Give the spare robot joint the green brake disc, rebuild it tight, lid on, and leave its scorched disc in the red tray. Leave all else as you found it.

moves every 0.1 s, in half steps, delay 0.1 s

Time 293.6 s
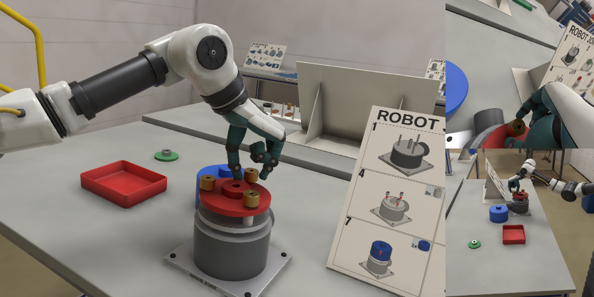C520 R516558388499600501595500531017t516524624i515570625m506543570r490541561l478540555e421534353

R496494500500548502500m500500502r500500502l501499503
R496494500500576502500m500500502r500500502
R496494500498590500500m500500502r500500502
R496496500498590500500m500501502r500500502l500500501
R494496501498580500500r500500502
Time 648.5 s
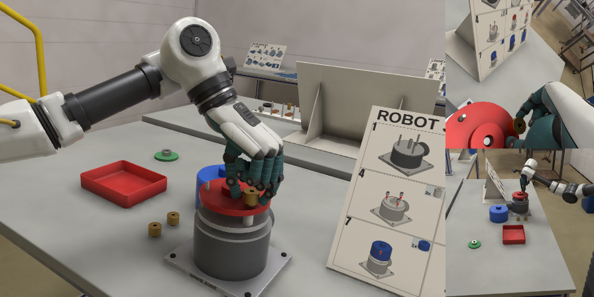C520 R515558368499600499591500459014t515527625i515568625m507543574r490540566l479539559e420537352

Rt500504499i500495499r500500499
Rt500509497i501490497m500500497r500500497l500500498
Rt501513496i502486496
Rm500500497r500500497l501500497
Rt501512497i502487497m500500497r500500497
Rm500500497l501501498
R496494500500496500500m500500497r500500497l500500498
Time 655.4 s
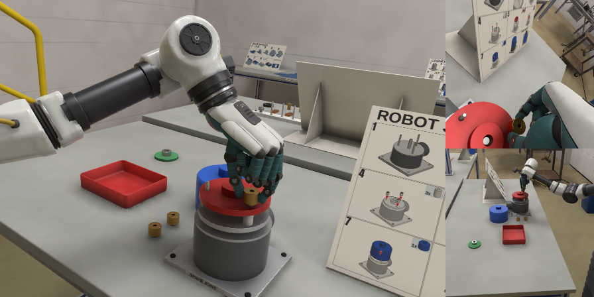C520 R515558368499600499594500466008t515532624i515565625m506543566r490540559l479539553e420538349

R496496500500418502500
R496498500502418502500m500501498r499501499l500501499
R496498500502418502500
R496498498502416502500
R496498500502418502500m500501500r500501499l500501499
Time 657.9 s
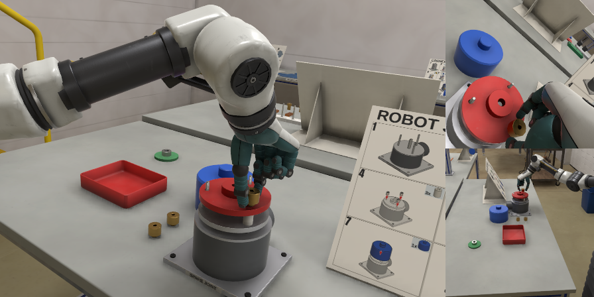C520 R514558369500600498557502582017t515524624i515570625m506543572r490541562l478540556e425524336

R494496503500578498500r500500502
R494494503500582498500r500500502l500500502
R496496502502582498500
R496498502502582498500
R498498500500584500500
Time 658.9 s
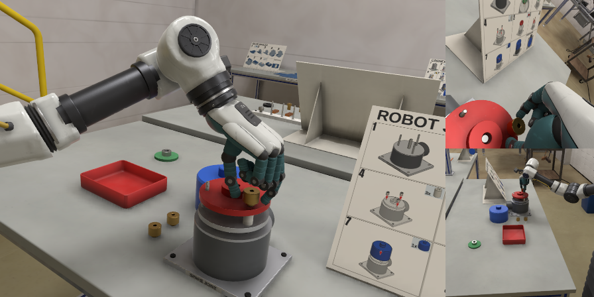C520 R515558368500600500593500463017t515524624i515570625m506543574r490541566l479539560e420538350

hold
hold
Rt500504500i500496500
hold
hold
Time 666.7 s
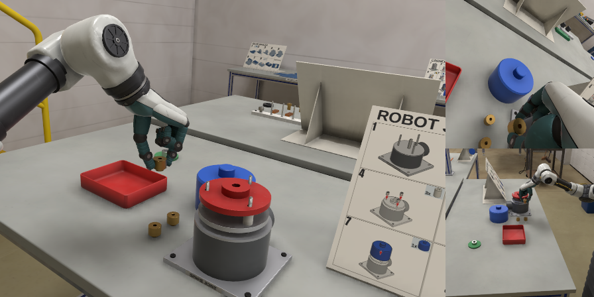C520 R475560397500600500580500561008t515531624i515564625m507545563r490543556l478542551e413543321

R456564523
R466566520
R475572515
R487572507
R494566503
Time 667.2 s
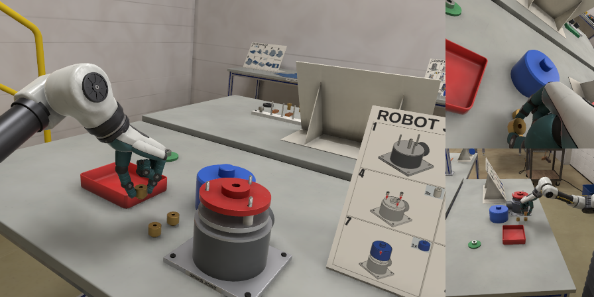C520 R466578402499600500580501561008t515531624i515564625m507545563r490543556l478542551e403557325

R496556498
R496544498
R496524498
hold
hold
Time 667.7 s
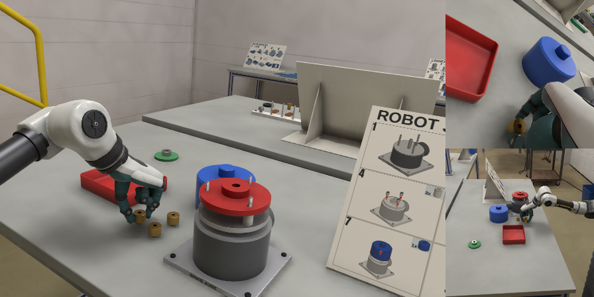C520 R466590401500600500579500561008t515531624i515564625m507545563r490543556l478542551e397563327

hold
hold
hold
R500496502
R502496502
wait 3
R496496500
R496498498
R494500499
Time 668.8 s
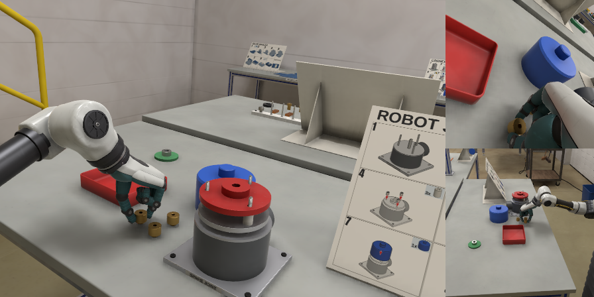C520 R466590402500600500579500561008t515531624i515564625m507545563r490543556l478542551e397563327

R494502501
R494502501
R494502501
R494502501
R494502501
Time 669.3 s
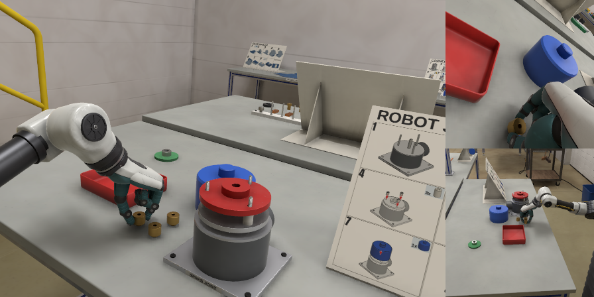C520 R465591401500600500579500561008t515531624i515564625m507545563r490543556l478542551e396563327

R496502500
R496502500
R496502500
R498496500
hold
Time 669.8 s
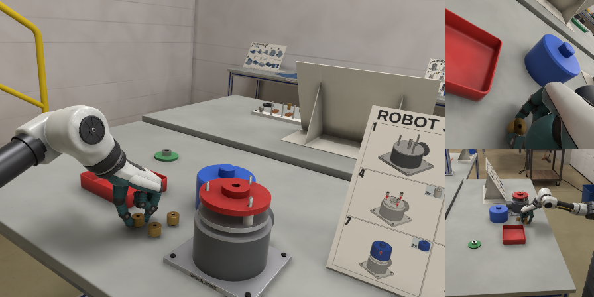C520 R465592402500600500579500561008t515531624i515564625m507545563r490543556l478542551e395564327

hold
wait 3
Rt500510497i501491498
Rt500503499i500497499
Rt500499500i500501500
Rt500496500i500503500
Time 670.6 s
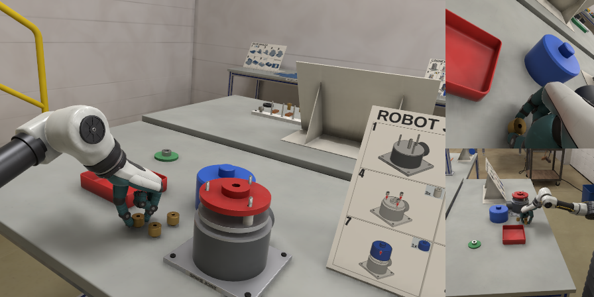C520 R465592402500600500579500561009t515531624i515565625m507545563r490543556l478542551e395564327

Rt500493500i500505500m500500501
Rt500491500i500508500m500499505r500500503l501498503
Ri500505500m500500506r500498506l501498505
Rt500497500m500500506r500499504l500499504
Rm499500506r500498505l500499502
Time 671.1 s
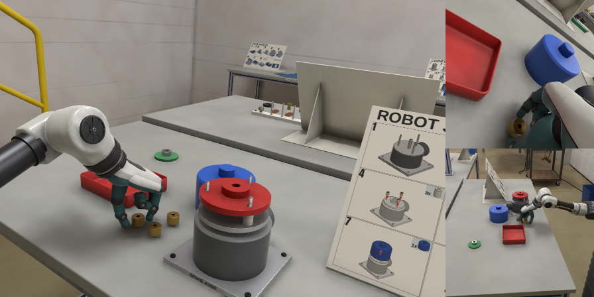C520 R465592402500600500579500561022t515522624i515573625m507544567r490542559l479540554e395564327

Rr500499504l500500502
Rm500499503r500498503
Rm500500502r500500502l500500502
Rr500500502l500500502
Rm500500501
Rl500500502
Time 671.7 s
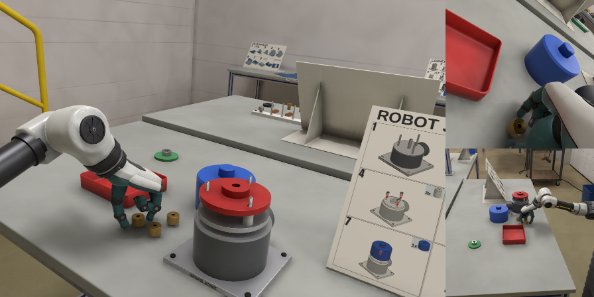C520 R465592402500600500579500561022t515521624i515573625m506544574r490540566l478539558e395564327

hold
R498488500
R498476500
R498464500
R498462502
R498470502
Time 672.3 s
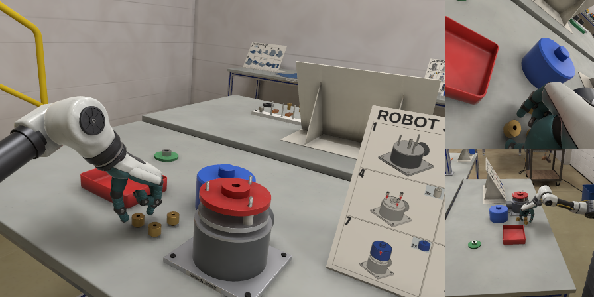C520 R465587402500600500580500561022t515521624i515573625m506543574r490540566l478539560e397562326

hold
hold
hold
R502478500
R508458499
R512440499
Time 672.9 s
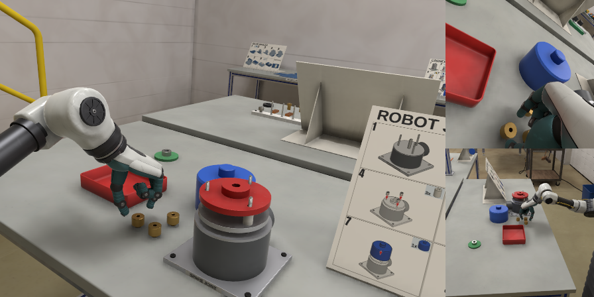C520 R465584402499600500579501561022t515521624i515573625m506543574r490540566l478539560e399561326

R514436497
R514434495
R512440495
R512448497
R510460501
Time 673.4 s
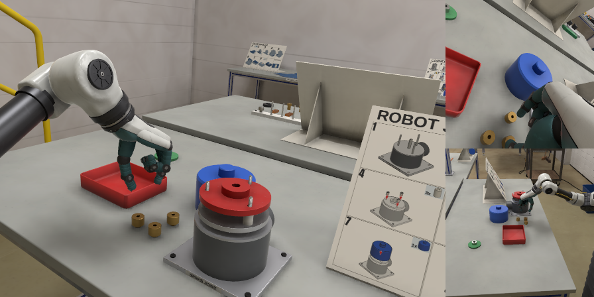C520 R469570401500600500579500561022t515521624i515573625m506543574r490540566l478539560e406553325

R506476501
hold
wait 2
Rt500499501i500501501m500500501
Rt500492502i501509502m499501512
Rt500480502i504520502m498510532
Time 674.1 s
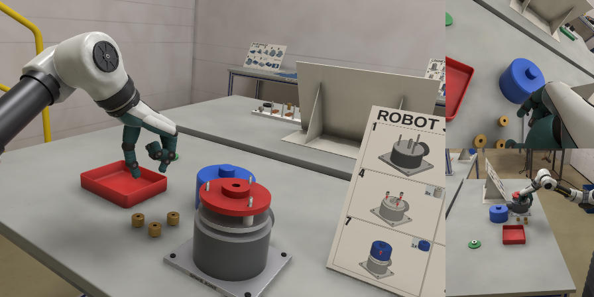C520 R471565401500600500579500561023t515521624i515574625m506543574r490540566l478539560e409551326

Rt500472499i507527499m498539546
Rt501475497i506522497m498561537
Ri505513497m502551518
Rt500493498m503529502
Rm502509499
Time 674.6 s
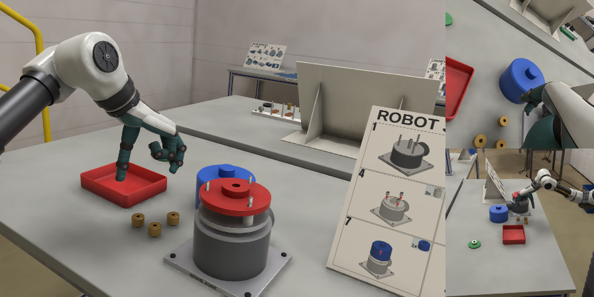C520 R471565401500600500579500561095t515490624i522603625m504597626r490540566l478539560e409551326

hold
hold
R510480495t500504501i500498501m500497500
R523462488t500517501i500488501m500487500
R536446482t500517501
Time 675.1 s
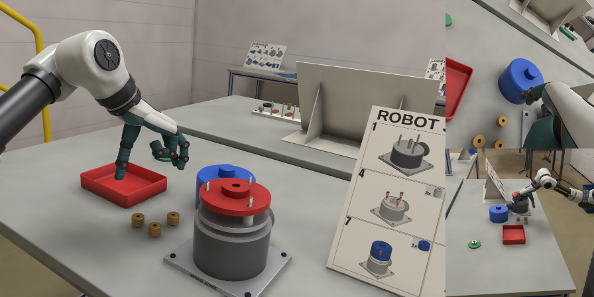C520 R472563400500600500579500561096t515490623i524605625m506604625r490540566l478539560e409550326

R544442477t500514500i500488500m500487500
R553444472500504500500t500506500i500489500m500488500
R557452466500510500500t500504500i500499500m500499500
R559470464500516500500t500510500i500498500m500498500r500500499l501500499
R562482459500520498500t500504500i500496500m500495500r501500500l501500500
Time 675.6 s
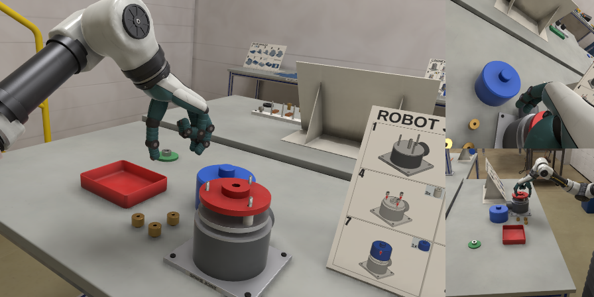C520 R485551393499600500582501557066t515508624i523589626m506588625r490540566l478539560e416541327

R564492457500522498500i500496500m500495500r501500500
R564494455500524498500i500496500m500495500r500500501
R564494457500524498500t500502500i500499500m500499500r499500500
R564496461500522498500t500509500i500497500m500497500r499500498l500500498
R553506468500518500500t500502500i500499500m500499500r500500499l500499500
